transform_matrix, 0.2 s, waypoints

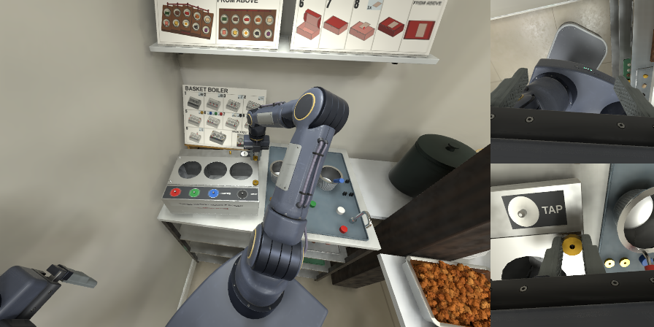R 387 -518 159, 0 0 -100, -75 -66 0, 23. L 251 156 381, 0 0 -100, 34 -94 0, 110. Base. Head -47 48. Camera 26 -59 765, 46 -49 -75, -73 -68 0
right matrix: 0.656 -0.755 0.000 0.387 -0.755 -0.656 0.002 -0.518 -0.002 -0.001 -1.000 0.159; gripper: 0.023
left matrix: 0.941 0.338 0.002 0.251 0.338 -0.941 0.000 0.156 0.002 0.001 -1.000 0.381; gripper: 0.110
base: 0.000 0.000 0.000
head: -0.819 0.839

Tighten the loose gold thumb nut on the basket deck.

right matrix: -0.198 -0.980 0.000 0.387 -0.980 0.198 0.002 -0.517 -0.002 0.000 -1.000 0.158; gripper: 0.013
left matrix: 0.941 0.338 0.003 0.251 0.338 -0.941 -0.001 0.157 0.002 0.002 -1.000 0.381
base: 0.000 0.000 0.001
